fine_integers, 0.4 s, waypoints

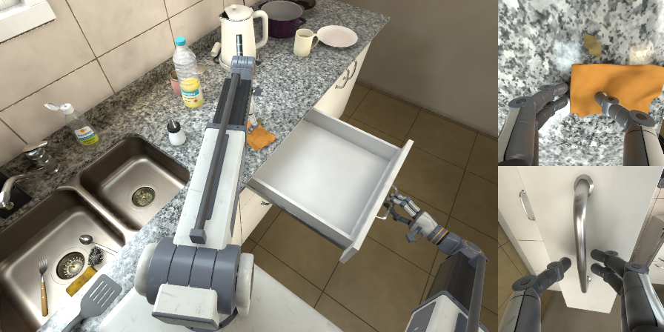R 652 -97 802, 26 95 -16, 1 17 99, 27, tips 0 -23 146, 12 22 147, -12 22 146. L 552 461 918, 0 0 -100, -17 -98 0, 38, tips 0 28 145, 12 -27 147, -12 -27 146. Camera 19 43 1635, 46 34 -82, 60 -80 0
65176,-9730,80199,2616,22384,18917,2731,0,-2270,14569,1152,2181,14658,-1152,2161,14643,55170,46148,91848,-31266,2735,-21,3829,0,2823,14547,1152,-2711,14662,-1151,-2722,14646

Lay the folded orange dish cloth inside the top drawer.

65192,-9561,80224,2616,22388,18913,2770,0,-2240,14522,1152,2124,14621,-1151,2250,14633,55112,46182,91638,-31244,2738,-7,3602,0,2573,14583,1151,-2515,14659,-1151,-2526,14643
